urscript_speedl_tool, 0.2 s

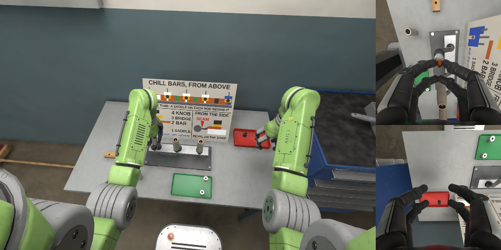R 324 622 342, 0 100 0, -100 0 8, 40, tips 18 -28 147, 18 28 147, -18 28 146, -18 -28 146. L -145 665 382, 0 100 0, 18 0 98, 9, tips 18 14 146, 18 -11 146, -18 -6 143, -18 6 143. Base. Head 5 55. Camera 1646, 0 82 57, 100 0 0

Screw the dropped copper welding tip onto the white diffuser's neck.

speedl(in_tool([0.000, 0.000, 0.000, 0.00, 0.00, 0.00]), a=5) # right
rq_move(174) # right
set_thumb([0.000, 0.000, 0.000]) # right
set_index([0.000, 0.000, 0.000]) # right
set_middle([0.000, 0.000, 0.000]) # right
set_ring([0.000, 0.000, 0.000]) # right
speedl(in_tool([0.002, -0.010, -0.004, 0.04, -0.01, 0.70]), a=5) # left
rq_move(255) # left
set_thumb([0.000, 0.000, 0.000]) # left
set_index([0.000, 0.000, 0.000]) # left
set_middle([0.000, 0.000, 0.000]) # left
set_ring([0.000, 0.000, 0.000]) # left
set_base([0.000, 0.000, 0.00])
set_head([0.00, 0.00])
